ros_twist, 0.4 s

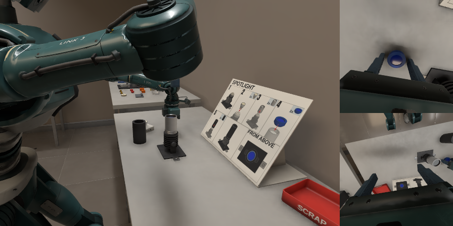R 394 -136 331, 0 0 -100, 0 100 0, 110. L 547 244 19, 0 0 -100, -8 -100 0, 62. Base. Camera 209 -683 419, 32 90 -30, 94 -33 0

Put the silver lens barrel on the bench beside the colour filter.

right_twist: {linear: {x: 0.000, y: 0.000, z: 0.000}, angular: {x: 0.00, y: 0.00, z: 0.00}}
right_gripper: {position: 0.110}
left_twist: {linear: {x: 0.000, y: 0.000, z: 0.103}, angular: {x: 0.00, y: 0.00, z: 0.00}}
left_gripper: {position: 0.062}
cmd_vel: {linear: {x: 0.000, y: 0.000}, angular: {z: 0.000}}
